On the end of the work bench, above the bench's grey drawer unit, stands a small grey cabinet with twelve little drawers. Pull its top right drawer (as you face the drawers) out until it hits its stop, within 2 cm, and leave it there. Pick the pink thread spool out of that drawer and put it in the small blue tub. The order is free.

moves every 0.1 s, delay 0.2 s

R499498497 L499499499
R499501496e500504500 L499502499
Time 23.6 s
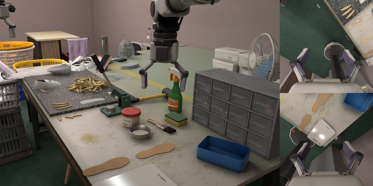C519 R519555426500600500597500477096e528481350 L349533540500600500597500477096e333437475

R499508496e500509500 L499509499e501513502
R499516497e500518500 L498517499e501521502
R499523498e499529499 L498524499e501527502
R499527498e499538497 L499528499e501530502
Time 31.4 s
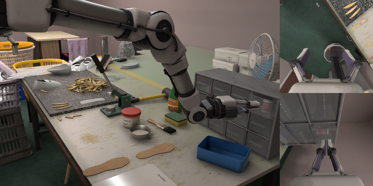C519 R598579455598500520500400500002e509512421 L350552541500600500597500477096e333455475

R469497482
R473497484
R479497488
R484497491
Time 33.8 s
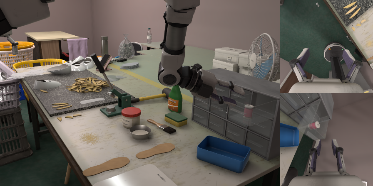C519 R576564438592539503538411474033e520475399 L349552541500600500597500477096e334456475

R506488500509508516505
R507490501509509516503
R508492502508509516500
R508494503509508517500
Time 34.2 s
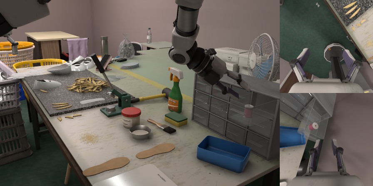C519 R579559438581559499553426459038e522469387 L349552540500600500597500477096e333456475

R507496504509508517500
R507498505509508516500
R508499507509509516500
R508501507509509516505
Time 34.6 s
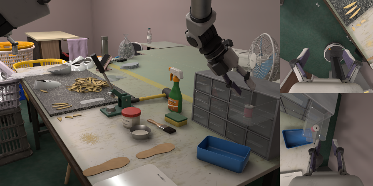C519 R582558440565576498562445444036e523467384 L349552540500600500597500477096e333456475

R507503508509508516500
R507504509509508516500
R508505509509508516500
R508506509509508516500
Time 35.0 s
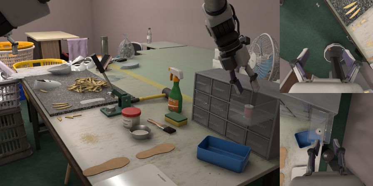C519 R586559444545589501565468431041e522468388 L349552541500600500597500477096e333455475

R507505509509508515500
R505504509508507513500
R503503507507506510500
R501502505505504508500
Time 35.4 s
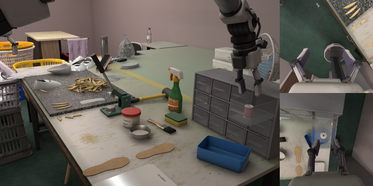C519 R591562448525596507561490421041e521475397 L349552541500600500597500477096e333455475

hold
R498498500
R498498498501500500500
hold
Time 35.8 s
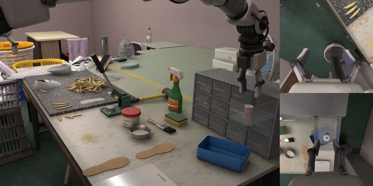C519 R592563450516598511558500418041e520483403 L349552541500600500597500477096e333455475

hold
R498508499
R498517499
R499520499
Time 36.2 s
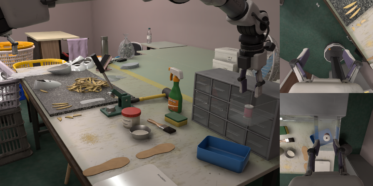C519 R592564450516598512558500418041e520483402 L349552540500600500597500477096e333455475

R500518499
R500516498
R499514498
R498513499
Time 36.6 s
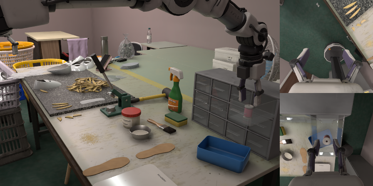C519 R593572450516598512558500418041e520490405 L349552541500600500597500477096e333455475

R498511500
R498506500
hold
R497498498
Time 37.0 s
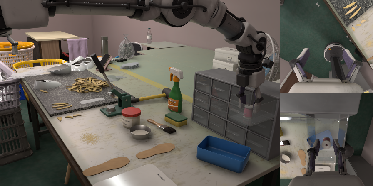C519 R593578451516598512558500418041e519497407 L349552540500600500597500477096e333455475

R497498497500500500477
hold
hold
hold
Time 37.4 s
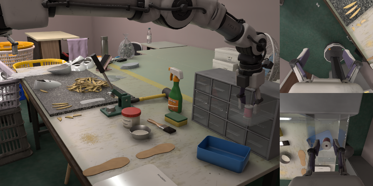C519 R593578451516598512558500418036e519498407 L349552540500600500597500477096e333455475

R496496498
R496485497
R495472496
R493461496500500499490
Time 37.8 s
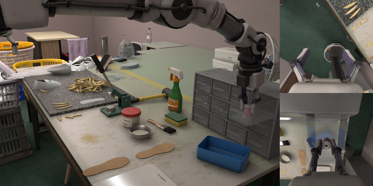C519 R593578451516598512558500418026e519498407 L349552541500600500597500477096e333455475

R492458495
R493464495
R495473496
R497485497
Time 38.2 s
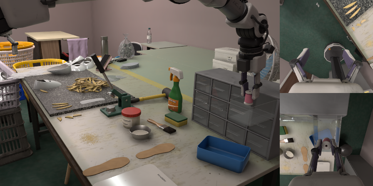C519 R592563450517598512558500418026e520483402 L349552540500600500597500477096e333455475

hold
R498498499
hold
hold
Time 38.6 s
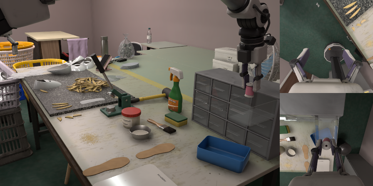C519 R591559449517598512558500418026e521478399 L349552541500600500597500477096e333456475

hold
R497498498
R496498498
hold
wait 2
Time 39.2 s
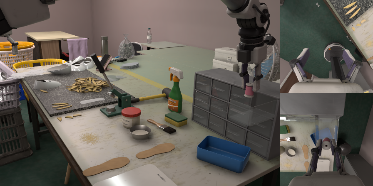C519 R591558449517598512558500418026e521478399 L349552540500600500597500477096e333455475

R488493496500505500500
R477487494500509500500
R465482493500514500500
R460482492500517501500
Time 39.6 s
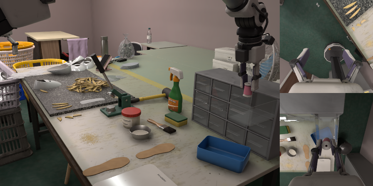C519 R589557449518598511554500416026e521476398 L350552541500600500597500477096e333455475

R459488494500518501500
R462497496500518501500
R468511499500519501500
R473524502500519501500
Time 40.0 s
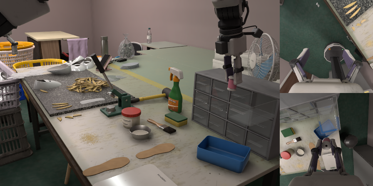C519 R574552447520598508534500406026e521464385 L349552540500600500597500477096e333455475

R481537505500517501500
R487546507500515501500
R494550509500513500500
R499550510501510500500
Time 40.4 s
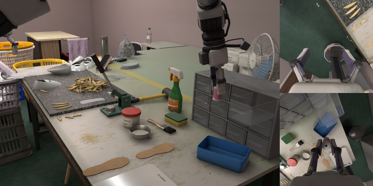C519 R565564448520598502509500400026e520464389 L349552540500600500597500477096e334456475

R501551510501509500500
R501550509501509499500
R500546509501508499500
R500541509501507499500
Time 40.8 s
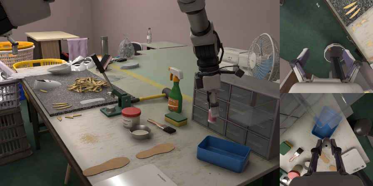C519 R565585452519598498494499400026e517476407 L349552541500600500597500477096e334455475

R500531507501506499500
R500522504501504499500
R500510501
hold
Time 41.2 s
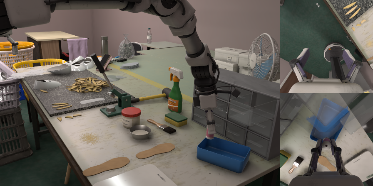C519 R565601456520598496484499401026e512491418 L349552541500600500597500477096e334455475

hold
hold
R498498499
hold
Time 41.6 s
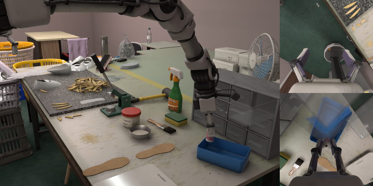C519 R565603456520598497483500401026e511495420 L349552540500600500597500477096e333455475

hold
R499498499
R500498499
hold
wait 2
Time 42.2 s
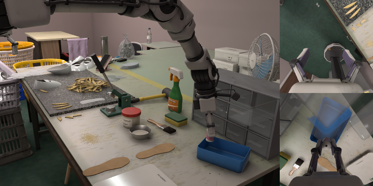C519 R565603456520598497483500401026e511495420 L349552540500600500597500477096e334455475

R500507498
R501517498
R502523498
R503523498
R502519498
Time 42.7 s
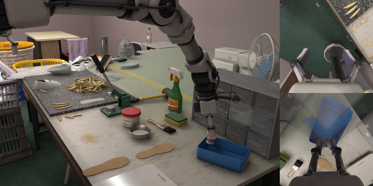C519 R566607456520598496483500401026e511499421 L349552540500600500597500477096e334455475

R501515498
R501511498
R501509498
R500505499
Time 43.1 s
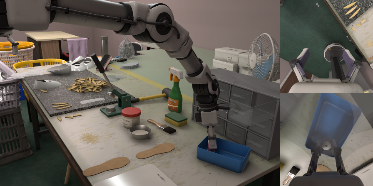C519 R568615456520598496483500401026e509510422 L349552541500600500597500477096e334455475

hold
R498498499
hold
hold
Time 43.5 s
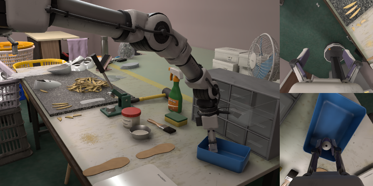C519 R568619456520598497483500401026e508515422 L349552540500600500597500477096e333455475

hold
R498498499500500500522
hold
hold
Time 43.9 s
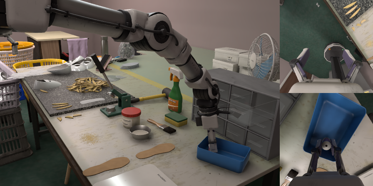C519 R568619456520598497483500401026e508514422 L349552540500600500597500477096e333455475

hold
R498495498
R496483499
R493469500500500500509
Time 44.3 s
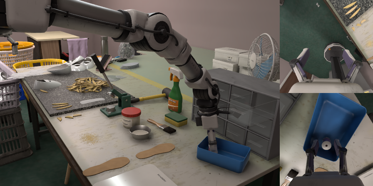C519 R568619456520598496483500401048e508515422 L349552540500600500597500477096e334455475

R490453500
R490443499500501500533
R492441499
R496446498499500500528
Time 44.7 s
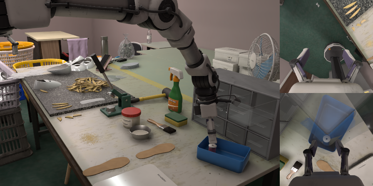C519 R566605456520598497483501401060e510500421 L349552541500600500597500477096e333455475

R498457498
R499470498
R499483498
hold
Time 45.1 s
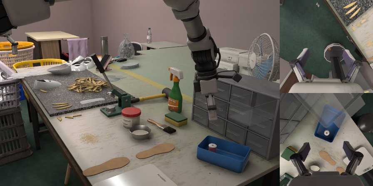C519 R565586456521598497484501401096e514481414 L349552540500600500597500477096e333455475

hold
hold
hold
hold
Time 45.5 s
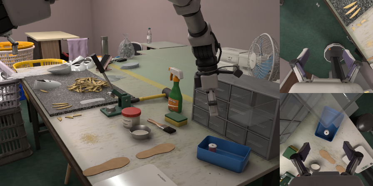C519 R565583456520598497483500401096e514478412 L349552541500600500597500477096e334455475

hold
hold
hold
hold
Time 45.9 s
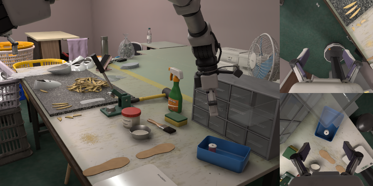C519 R565583456520598496483500401096e514478412 L349552540500600500597500477096e334455475

hold
hold
hold
hold
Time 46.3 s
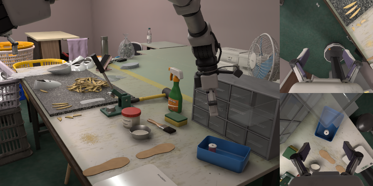C519 R565583456520598496483500401096e514478413 L349552540500600500597500477096e334455475

done
